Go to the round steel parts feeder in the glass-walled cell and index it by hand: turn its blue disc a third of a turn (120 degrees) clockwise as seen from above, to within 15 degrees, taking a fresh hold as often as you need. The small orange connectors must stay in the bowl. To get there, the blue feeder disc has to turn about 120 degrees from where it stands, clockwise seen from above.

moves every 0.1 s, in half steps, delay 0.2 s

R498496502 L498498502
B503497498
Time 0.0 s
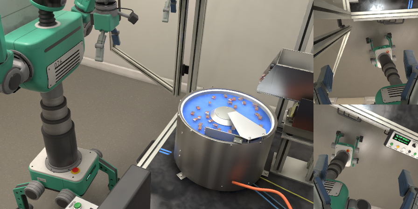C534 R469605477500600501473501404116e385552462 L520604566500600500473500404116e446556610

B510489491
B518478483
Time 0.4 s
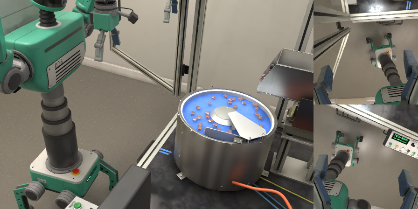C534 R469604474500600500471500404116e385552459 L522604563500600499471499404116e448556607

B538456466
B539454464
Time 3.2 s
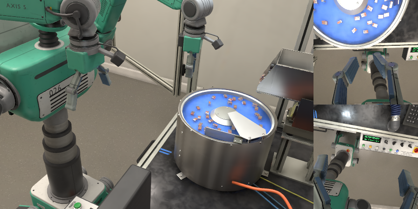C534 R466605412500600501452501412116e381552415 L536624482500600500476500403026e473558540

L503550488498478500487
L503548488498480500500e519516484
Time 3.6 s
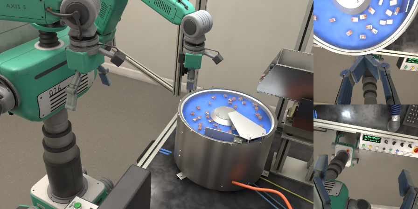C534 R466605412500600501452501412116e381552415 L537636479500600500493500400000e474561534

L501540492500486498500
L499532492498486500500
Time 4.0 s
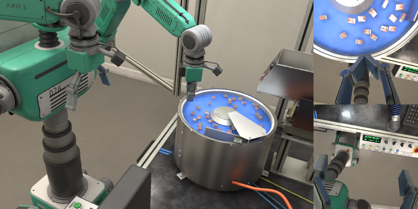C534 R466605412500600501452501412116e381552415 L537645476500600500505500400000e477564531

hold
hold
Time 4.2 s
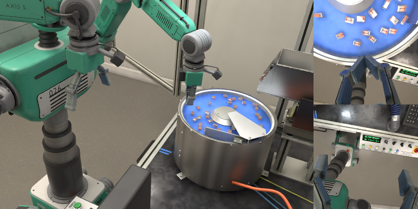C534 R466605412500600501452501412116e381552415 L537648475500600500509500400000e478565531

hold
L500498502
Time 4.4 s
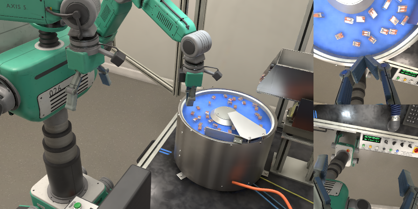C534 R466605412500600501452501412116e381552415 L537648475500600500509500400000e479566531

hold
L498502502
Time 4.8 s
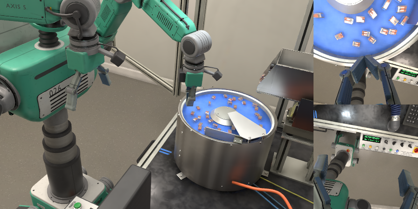C534 R466605412500600501452501412116e381552415 L537648475500600500509500400000e479566531

L498510502
L498510502
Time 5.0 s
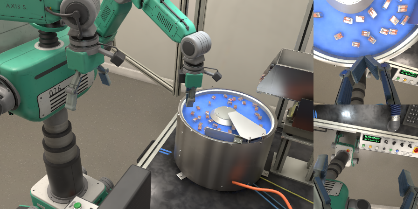C534 R466605412500600501452501412116e381552415 L537650475500600500509500400000e479566531

L498508502
L498508502
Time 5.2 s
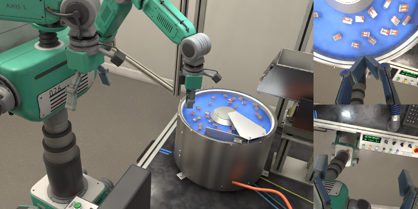C534 R466605412500600501452501412116e381552415 L537651475500600500509500400000e479566530

L498508504
L500508504
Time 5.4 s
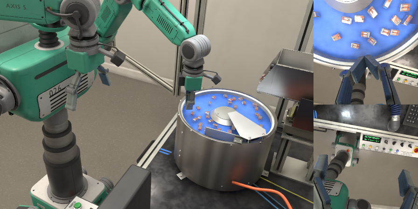C534 R466605412500600501452501412116e381552415 L537652475500600500509500400000e479567530

L500508502
L498508502
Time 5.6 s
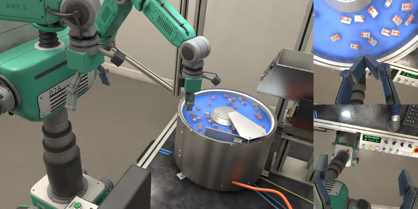C534 R466605412500600501452501412116e381552415 L537653475500600500509500400000e480567530

L498508502
L498510504
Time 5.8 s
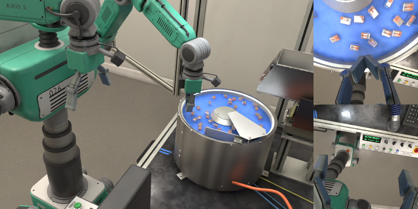C534 R466605412500600501452501412116e381552415 L537655475500600500509500400000e480567529

L498510504
L500508502
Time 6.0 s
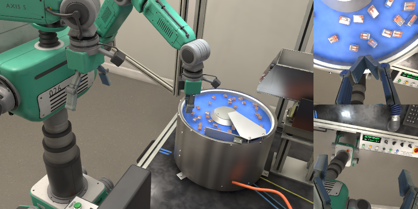C534 R466605412500600501452501412116e381552415 L537656475500600500509500400000e480567529

L500508502
L498508502
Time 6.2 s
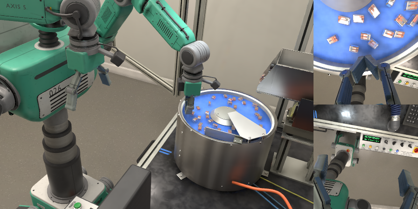C534 R466605412500600501452501412116e381552415 L537657475500600500509500400000e480568529

L498508504
L498506502
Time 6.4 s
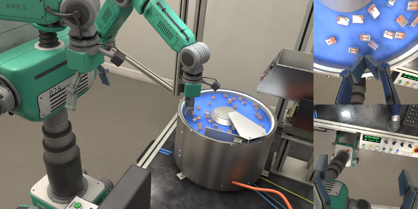C534 R466605412500600501452501412116e381552415 L537658475500600500509500400000e481568529

L500506502
L500504502
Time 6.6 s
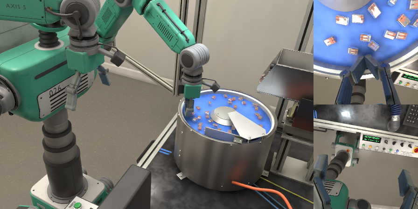C534 R466605412500600501452501412116e381552415 L537660475500600500509500400000e481568528

L498504504
L498504504
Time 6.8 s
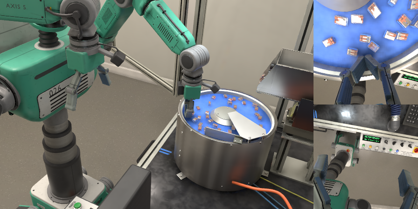C534 R466605412500600501452501412116e381552415 L537660475500600500509500400000e481569528

L498504502
L498504502
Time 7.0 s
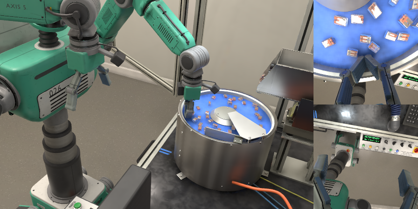C534 R466605412500600501452501412116e381552415 L537661475500600500509500400000e482569528

L498504504
L498506504
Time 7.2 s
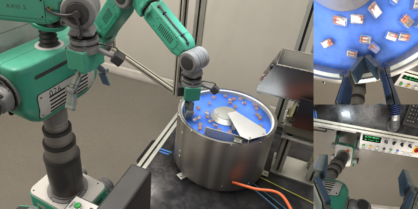C534 R466605412500600501452501412116e381552415 L537662475500600500509500400000e482569528

L498498502
hold
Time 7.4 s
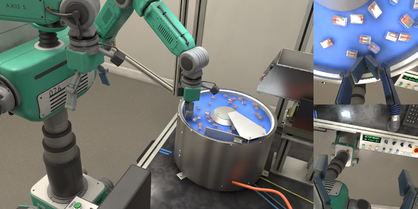C534 R466605412500600501452501412116e381552415 L537662475500600499508499400000e482569528

hold
hold
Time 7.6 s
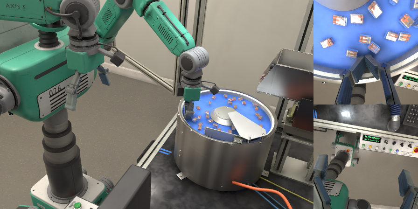C534 R466605412500600501452501412116e381552415 L537662475500600500509500400000e482569528

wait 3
L498502506500502500500
L499506508500504500500
L497506512500506500500
L497508514500508500500
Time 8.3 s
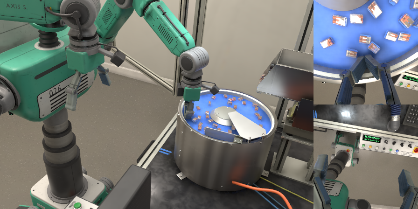C534 R466605412500600501452501412116e381552415 L537662475500600500508500400000e482569528

L497508518502512502500
L498508522502514502500
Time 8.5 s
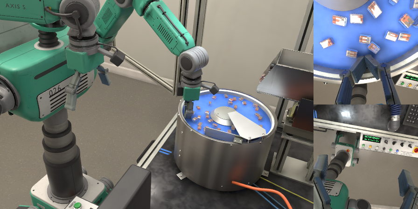C534 R466605412500600501452501412116e381552415 L537662475501600499506499400000e482569528

L498508524500516502500
L500508526500518500500
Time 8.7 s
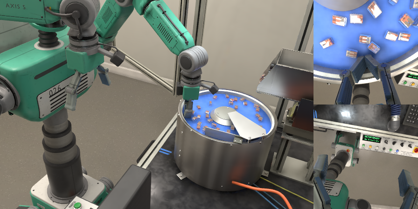C534 R466605412500600501452501412116e381552415 L537662477501600500501500400000e482568530

L500508528502518500500
L500508528502518502500
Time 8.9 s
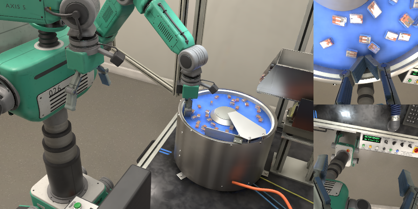C534 R466605412500600501452501412116e381552415 L537662479500600499495499400000e483567532

L502510526500518502500
L502508526500518502500
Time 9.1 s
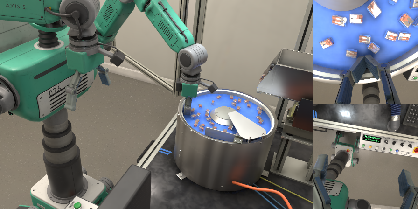C534 R466605412500600501452501412116e381552415 L537662481501600500488500401000e483566534

L504508528502518500500
L504508528502518500500
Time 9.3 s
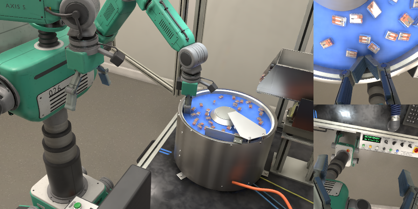C534 R466605412500600501452501412116e381552415 L537662484500600499481499402000e484566536

L504508528500518500500
L506508526500518502500
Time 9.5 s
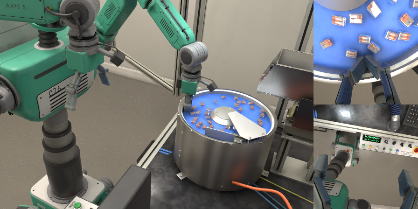C534 R466605412500600501452501412116e381552415 L538662486501600500475500403000e485565538

L506508526502518502500
L508510525502518502500
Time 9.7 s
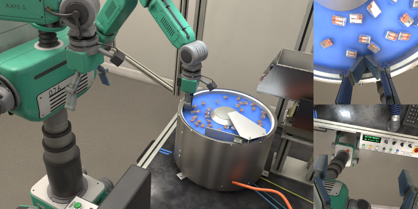C534 R466605412500600501452501412116e381552415 L539662488501600499468500405000e486565541

L508508525500518500500
L508508525500518500500
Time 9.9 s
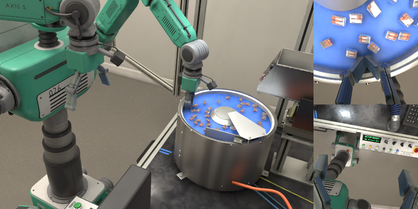C534 R466605412500600501452501412116e381552415 L539662491500600500461500408000e487564543

L508510523502516500500
L508510521502514502500
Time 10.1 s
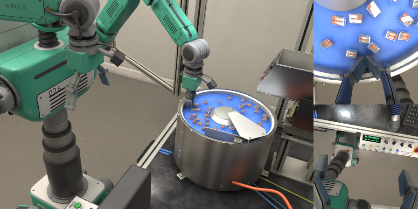C534 R466605412500600501452501412116e381552415 L540662493501600499455500411000e488564545

L507508517500510502500
L505508516500508500500
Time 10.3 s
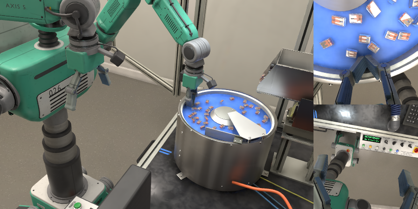C534 R466605412500600501452501412116e381552415 L541662495501600499449500414000e489564547

L505510514502506500500
L503510510502504500500
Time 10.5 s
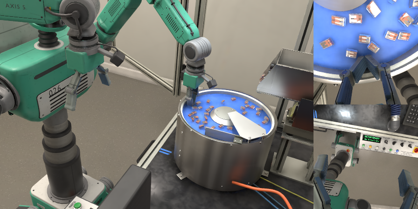C534 R466605412500600501452501412116e381552415 L542662496500600499446499416000e491564549

L501510508
hold
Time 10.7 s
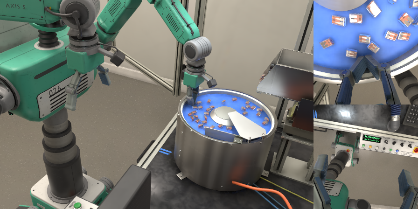C534 R466605412500600501452501412116e381552415 L543662497501600499444500417000e491564549

L500510506500500502500
hold
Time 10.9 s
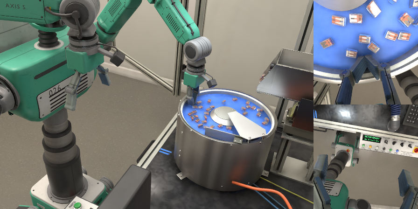C534 R466605412500600501452501412116e381552415 L543662497501600500443500418000e491564550

hold
L501508508500502500500
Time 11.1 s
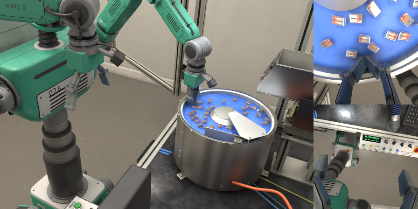C534 R466605412500600501452501412116e381552415 L543662497501600500443500418000e491564550

L503508510500504500500
L505510514500508502500
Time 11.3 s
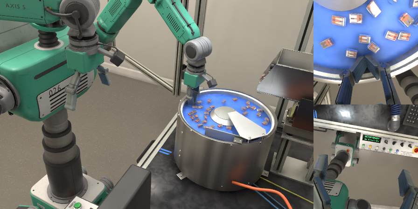C534 R466605412500600501452501412116e381552415 L543662497500600499443500418000e491564550

L507510515502510502500
L509510517502512500500
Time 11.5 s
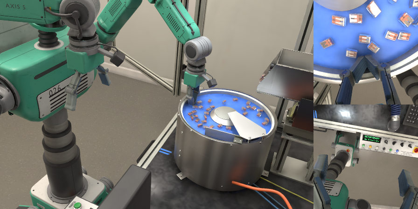C534 R466605412500600501452501412116e381552415 L543662498501600499442500419000e491564550

L512508519500514500500
L514508521500518500500
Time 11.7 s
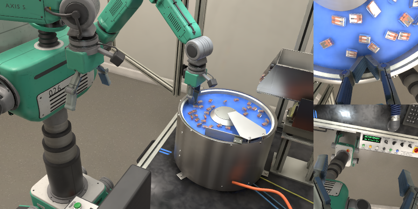C534 R466605412500600501452501412116e381552415 L544662499500600499438500421000e492565552

L516510523500520500500
L516510523500518500500
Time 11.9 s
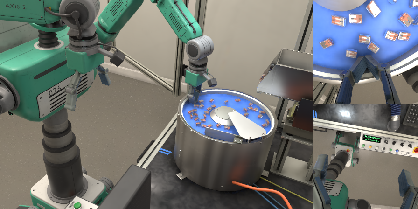C534 R466605412500600501452501412116e381552415 L545662500500600499434500425000e493565553

L518508523502518500500
L518508521502520502500
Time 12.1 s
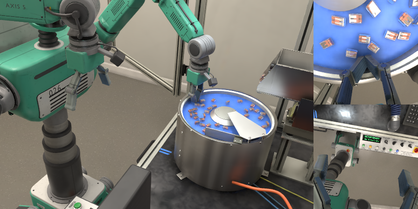C534 R466605412500600501452501412116e381552415 L547662502500600499429500430000e495565555

L520508520500520502500
L520510518500520500500
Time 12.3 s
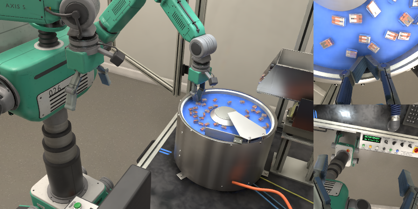C534 R466605412500600501452501412116e381552415 L549662504501600499424500435000e496566557

L520510518500520500500
L520508518502520500500
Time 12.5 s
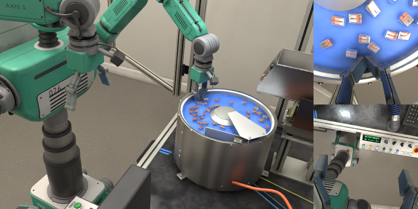C534 R466605412500600501452501412116e381552415 L551662505500600499419499441000e498567559

L522508518502518500500
L521510516500518500500
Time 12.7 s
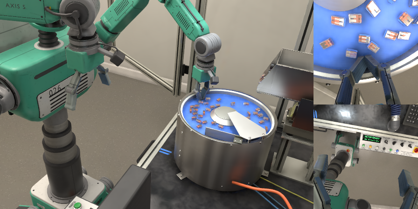C534 R466605412500600501452501412116e381552415 L553662507500600499415500448000e500568561

L521510514500520500500
L523508514500520500500
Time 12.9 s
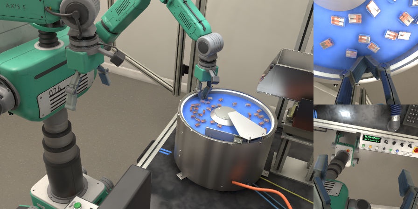C534 R466605412500600501452501412116e381552415 L555662508500600500411500454000e501569562

L523508514500520500500
L523510512500518500500
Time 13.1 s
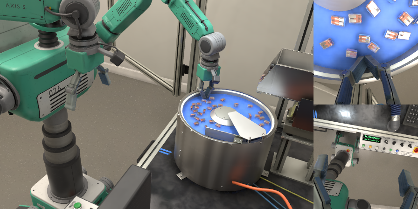C534 R466605413500600501452501412116e381552415 L557662509500600500408500461000e503570564

L523510510500518500500
L525508510500520500500
